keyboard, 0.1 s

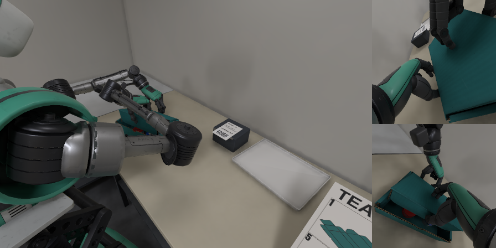R -208 459 732, 8 99 12, 52 -14 84, 57, tips 15 12 124, 24 84 125, 6 84 126, -10 40 66, -21 39 59. L -166 517 859, 6 100 -4, -88 7 46, 43, tips 15 -18 125, 24 -76 126, 6 -76 126, -10 -41 66, -22 -39 60. Base. Camera 576, -1 57 82, 100 2 0

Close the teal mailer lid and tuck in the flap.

R> a2 f3 s4 x14
